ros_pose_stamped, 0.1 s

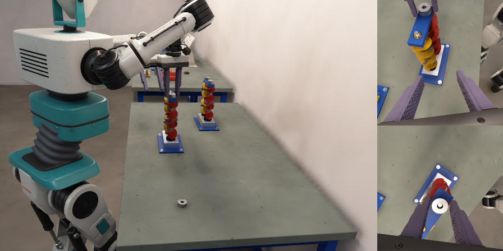R 448 -129 254, 0 0 -100, -95 31 0, 40. L 509 40 234, -25 -53 -81, -91 42 0, 67. Base. Camera -541 -990 629, 74 57 -37, 62 -78 5
right_pose: {position: {x: 0.4479, y: -0.1288, z: 0.2539}, orientation: {x: -0.586, y: 0.810, z: 0.002, w: 0.001}}
right_gripper: {position: 0.0401}
left_pose: {position: {x: 0.5088, y: 0.0403, z: 0.2340}, orientation: {x: 0.513, y: -0.801, z: 0.166, w: 0.261}}
left_gripper: {position: 0.0666}
base: {forward: 0.0000, left: 0.0000, turn_left: 0.000}

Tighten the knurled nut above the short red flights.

right_pose: {position: {x: 0.4481, y: -0.1288, z: 0.2540}, orientation: {x: -0.623, y: 0.782, z: 0.001, w: 0.001}}
base: {forward: -0.0001, left: -0.0001, turn_left: 0.000}
